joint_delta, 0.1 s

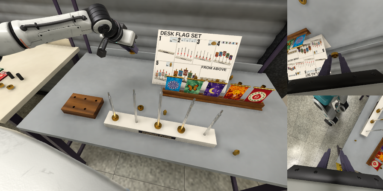R joints 133 81 -98 122 -64 115 -73, 300 -361 338, 0 1 -100, 87 50 0, 38. L joints 87 59 -86 97 58 -59 47, 654 331 237, 70 1 -72, -1 100 0, 29. Torso joints 355. Base. Head 25 48. Camera 142 34 562, 61 28 -74, 42 -91 0

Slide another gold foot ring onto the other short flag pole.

R500500500500500500500500 L537487495560503443551472 B500500500 E499500
